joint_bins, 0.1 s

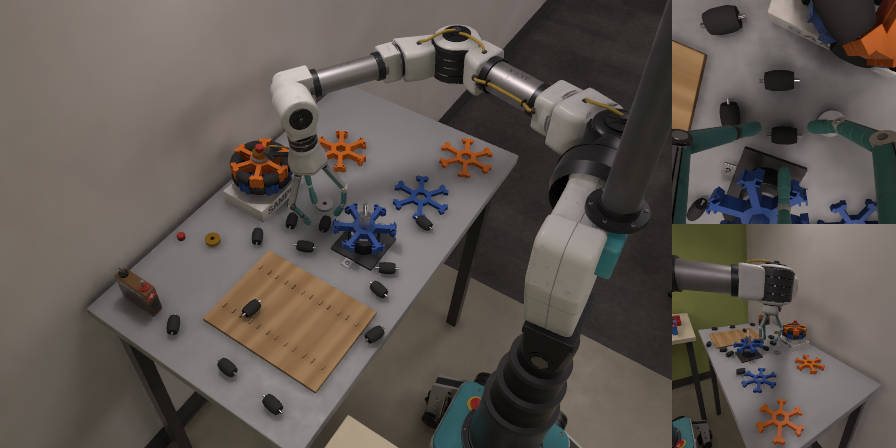R joints 91 25 -93 76 -88 92 -30, 565 -58 856, -13 -5 -99, -16 -99 7, 62, tips 0 -37 199, 33 19 199, -33 19 199. Torso joints 305. Base. Camera 15 735 1931, 35 -55 -76, -84 -54 0

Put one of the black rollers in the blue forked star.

128 128 128 128 128 128 128 93 128 127 128 129 129 128 127 129 128 128 128 128 128
